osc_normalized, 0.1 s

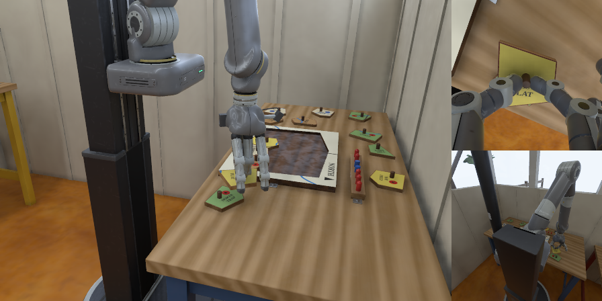R 371 -140 96, 0 -1 -100, 48 -88 1, 7, tips 0 -17 175, 30 95 176, 0 13 178, -30 99 175. Base. Camera 578 -990 517, -27 88 -39, 96 29 1

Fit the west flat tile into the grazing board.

[0.031, 0.130, 0.004, 0.009, 0.002, -0.026, 1.00, 0.000, 0.000, 0.000, 0.000, 0.000, 0.000, 0.000, 0.000, 0.000, 0.000, 0.000, 0.000, 0.000, 0.000, 0.000]
